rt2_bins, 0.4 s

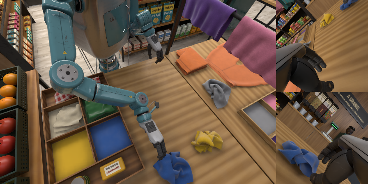R 650 -430 810, 47 -35 -81, 65 -49 58, 37, tips 15 21 124, 21 73 126, 5 73 125. L 398 1 853, 9 -2 -100, -97 23 -9, 36, tips 15 -21 124, 21 -72 125, 4 -72 125. Base. Camera 595 -547 1379, -25 47 -85, 85 52 4

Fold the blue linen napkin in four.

0 137 121 117 125 124 128 156 128 128 128 128 128 128 128 128 128 128 128 128 128 128 128 160 128 128 128 128 128 128 128 128 128 128 128 128
